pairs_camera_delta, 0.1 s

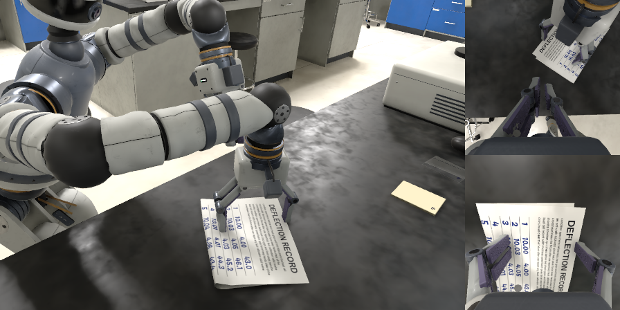R 40 120 690, -6 84 53, 98 -4 18, 110. L 2 -37 748, 21 95 22, -71 30 -64, 9. Camera 471, 6 -84 -53

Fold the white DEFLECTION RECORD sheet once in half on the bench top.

R: position x=+1 y=+0 z=+4 rotation rx=+0.8 ry=-11.9 rz=-8.2 grip=-1 | L: position x=+18 y=+35 z=-8 rotation rx=-3.5 ry=+9.3 rz=+0.3 grip=+1
